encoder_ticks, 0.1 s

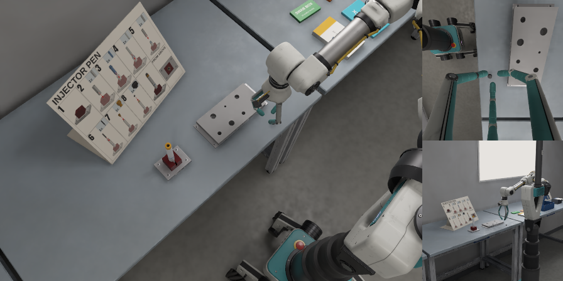R joints 110 50 -124 133 86 -68 116, 440 -176 80, 0 1 -100, 81 -58 0, 27, tips 0 -20 200, 17 10 199, -17 10 200. Torso joints 398. Base. Camera 189 381 1208, 27 -30 -92, -75 -67 0
3300,2621,639,3564,3023,1278,3363,27,0,-20,200,17,10,199,-17,10,200,398,0,0,2048

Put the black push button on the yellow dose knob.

3247,2664,635,3573,2957,1269,3337,27,0,-19,199,17,9,199,-17,11,200,398,0,0,2048
